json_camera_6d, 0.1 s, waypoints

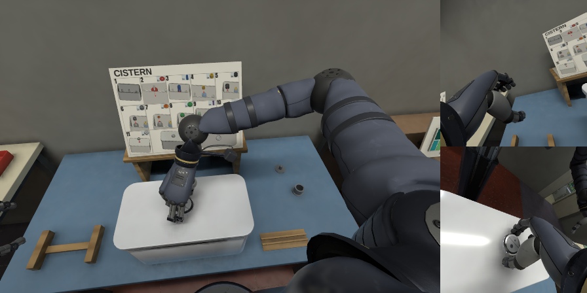R -99 162 556, -9 63 78, -32 72 -62, 62, tips 14 8 125, 24 85 125, 7 85 125, -10 40 66, -22 39 60. L -458 172 437, 4 3 100, 36 93 -4, 65, tips 15 -7 124, 21 -86 125, 4 -86 125, -12 -87 122, -28 -90 109. Base. Head -26 49. Camera 776, 0 -65 -76
{"right": {"position": [-0.099, 0.162, 0.556], "rotation": [0.942, 0.304, -0.138, -0.322, 0.718, -0.616], "gripper": 0.062, "thumb": [0.014, 0.008, 0.125], "index": [0.024, 0.085, 0.125], "middle": [0.007, 0.085, 0.125], "ring": [-0.010, 0.040, 0.066], "little": [-0.022, 0.039, 0.060]}, "left": {"position": [-0.458, 0.172, 0.437], "rotation": [0.932, -0.361, -0.024, 0.359, 0.932, -0.045], "gripper": 0.065, "thumb": [0.015, -0.007, 0.124], "index": [0.021, -0.086, 0.125], "middle": [0.004, -0.086, 0.125], "ring": [-0.012, -0.087, 0.122], "little": [-0.028, -0.090, 0.109]}, "base": [0.000, 0.000, 0.000], "head": [-0.452, 0.861]}

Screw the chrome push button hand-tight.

{"right": {"position": [-0.100, 0.163, 0.555], "rotation": [0.994, 0.099, 0.036, -0.052, 0.758, -0.651], "gripper": 0.062, "thumb": [0.015, 0.008, 0.125], "index": [0.024, 0.085, 0.125], "middle": [0.007, 0.086, 0.125], "ring": [-0.010, 0.040, 0.066], "little": [-0.021, 0.039, 0.060]}, "left": {"position": [-0.458, 0.172, 0.438], "rotation": [0.932, -0.361, -0.024, 0.359, 0.932, -0.045], "gripper": 0.064, "thumb": [0.015, -0.007, 0.124], "index": [0.021, -0.086, 0.125], "middle": [0.004, -0.087, 0.125], "ring": [-0.012, -0.087, 0.122], "little": [-0.028, -0.091, 0.109]}, "base": [0.000, 0.000, 0.000], "head": [-0.449, 0.861]}
